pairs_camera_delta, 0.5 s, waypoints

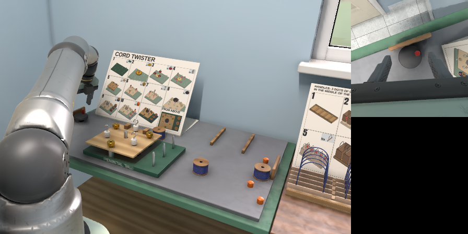R -391 -55 1280, -30 77 56, 66 -25 71, 70. Base. Camera 539, 5 -93 -38

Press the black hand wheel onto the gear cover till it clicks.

position x=-2 y=+51 z=+20 rotation rx=-0.1 ry=+0.0 rz=+0.0 | base forward=+0 left=+0 turn_left=+0.0
